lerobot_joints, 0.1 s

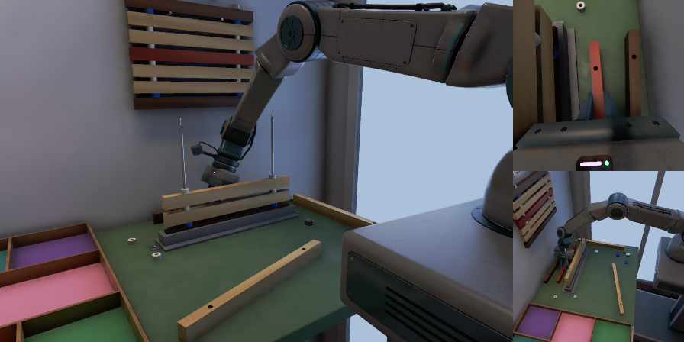R joints -13 70 -9 62 42 55 67, 697 196 24, -5 42 -91, 99 11 0, 17. Torso joints 581. Base. Camera -103 461 315, 87 -45 -21, -46 -89 -1
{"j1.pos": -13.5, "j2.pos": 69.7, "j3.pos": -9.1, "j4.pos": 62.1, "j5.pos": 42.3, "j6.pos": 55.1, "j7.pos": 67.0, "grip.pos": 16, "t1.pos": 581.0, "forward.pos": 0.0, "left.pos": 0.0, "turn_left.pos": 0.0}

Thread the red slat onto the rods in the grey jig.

{"j1.pos": -13.5, "j2.pos": 69.4, "j3.pos": -9.1, "j4.pos": 62.3, "j5.pos": 42.3, "j6.pos": 55.3, "j7.pos": 67.0, "grip.pos": 0, "t1.pos": 581.0, "forward.pos": 0.1, "left.pos": 0.0, "turn_left.pos": 0.0}
